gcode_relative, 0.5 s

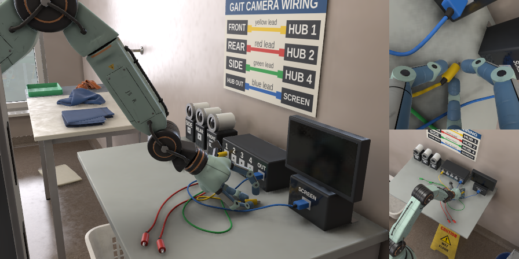R 652 -160 20, 75 -25 -61, 1 -92 39, 22, tips 0 -18 146, 17 10 147, -17 10 147. Base. Camera 166 -791 427, 45 84 -29, 88 -47 0

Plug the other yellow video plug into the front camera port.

G91 G1 X-0.2 Y0.5 Z-0.3 A0.1 B0.1 C-0.5 S13.6
M100 (thumb) 0.0 4.6 -1.7
M100 (index) -4.3 -3.1 -2.1
M100 (middle) 3.8 -2.9 -2.2
